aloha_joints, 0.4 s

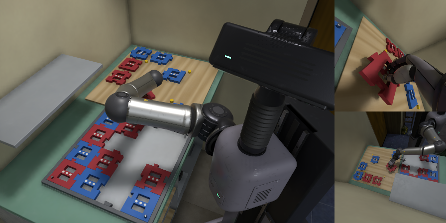R joints 102 14 -78 119 -46 50 97, 196 -601 887, -4 -17 -99, 27 -95 15, 11, tips 12 32 105, 18 56 106, 3 55 107, -8 34 54. Torso joints 709. Base. Camera 372 321 1655, -23 -69 -69, -95 31 0
[1.786, 0.251, -1.368, 2.079, -0.804, 0.878, 1.684, 0.14, 0.012, 0.032, 0.105, 0.018, 0.056, 0.106, 0.003, 0.055, 0.107, -0.008, 0.034, 0.054, 0.709, 0.000, 0.000, 0.000]

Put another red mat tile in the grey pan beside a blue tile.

[1.946, -0.108, -1.179, 2.163, -1.005, 0.408, 2.106, 0.00, 0.013, 0.044, 0.101, 0.018, 0.051, 0.105, 0.003, 0.048, 0.105, -0.008, 0.034, 0.053, 0.709, 0.000, 0.000, 0.000]
